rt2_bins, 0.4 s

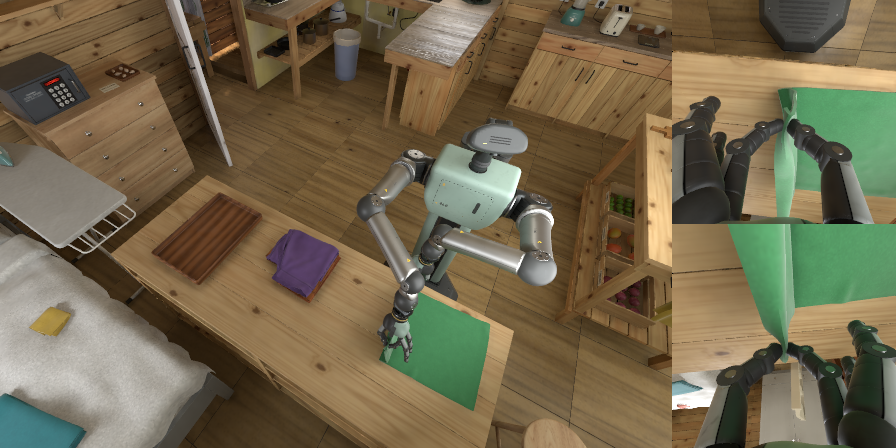R 684 -20 137, 36 5 -93, -1 100 5, 0, tips 0 -11 146, 23 78 145, 0 7 148, -23 77 145. L 378 -38 137, 0 -7 -100, 2 100 -7, 0, tips 0 11 146, 23 -77 145, 0 -7 147, -23 -78 145. Base. Camera 1088 -38 1312, -53 -29 -80, -50 87 2

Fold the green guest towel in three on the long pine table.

0 129 164 117 128 127 128 254 128 128 128 128 128 128 128 128 128 128 128 128 128 161 119 126 128 128 255 128 128 128 128 128 128 128 128 128 128 128 128 128 128 128
